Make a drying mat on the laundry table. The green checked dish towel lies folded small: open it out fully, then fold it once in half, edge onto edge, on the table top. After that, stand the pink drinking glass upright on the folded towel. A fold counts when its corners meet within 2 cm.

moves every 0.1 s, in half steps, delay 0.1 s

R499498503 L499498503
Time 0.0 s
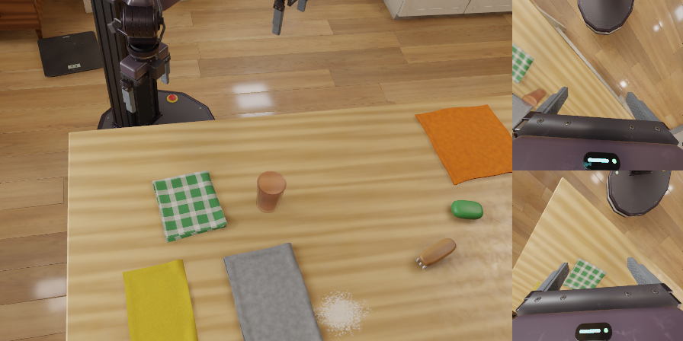C553 R461722464500600500555500583110e392637492 L544698514500600500556500583110e518632589

R499494503 L499494503
R499482503e504484498 L497484504e500488496
R499468503e504468495 L498470505e504470498
R500456504e505458497 L498458505e500460496
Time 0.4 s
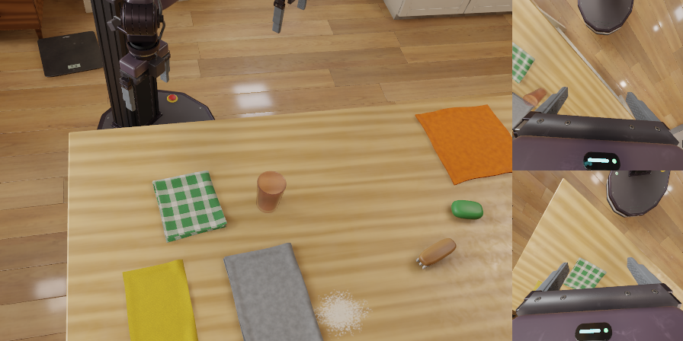C553 R461720464500600500555500583110e392636492 L544696514500600500556500583110e518631589

R498448505e504454500 L498448505e491460491
R499448503e503456501 L499448503e491460491
R498454501e504456500 L499454503e496462493
R499458503e505458497 L499460503e499464494
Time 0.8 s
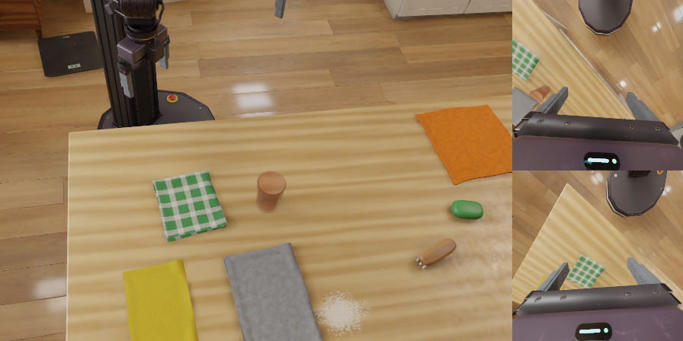C553 R461709464500600500555500583110e392626492 L544685514500600500556500583110e517621589

R500458504e505460497 L500460504e499464494
R500458504e505460497 L500460504e499464494
R499458503e504458498 L500458504e499462494
R497458504e505458497 L497458504e499462494
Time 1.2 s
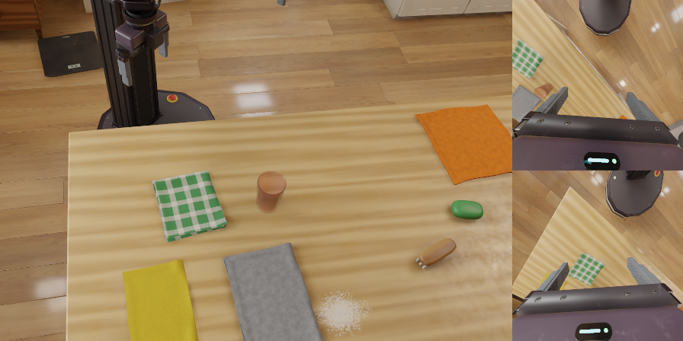C553 R462700464500600500555500583110e392617493 L544676514500600500556500583110e517612588

R497464504e503460494 L497464504e503464496
R499476503e504470491 L500478504e508472498
Re505486493 L500492504
hold
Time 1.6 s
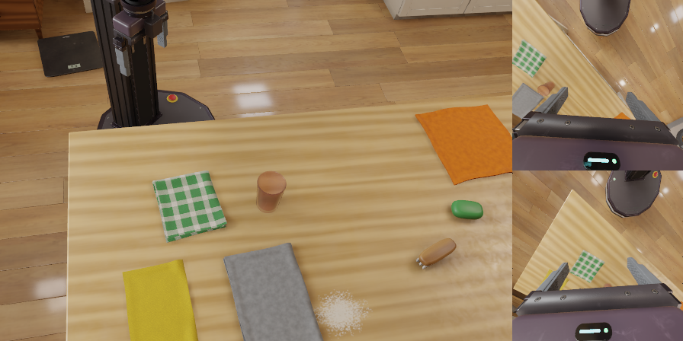C553 R461693464500600500555500583110e392608492 L544669514500600500556500583110e518603589

hold
hold
hold
hold
